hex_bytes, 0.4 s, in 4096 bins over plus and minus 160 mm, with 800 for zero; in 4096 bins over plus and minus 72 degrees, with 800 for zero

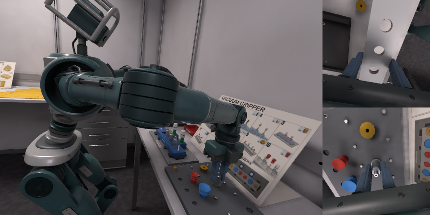R 215 312 422, -1 100 0, 95 0 32, 20. L -42 241 973, 0 100 1, -95 0 -31, 56. Base. Camera 345, 2 24 97, 99 -10 0

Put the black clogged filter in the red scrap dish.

7FD8017B8800800800B488008008008008008008C5800800800
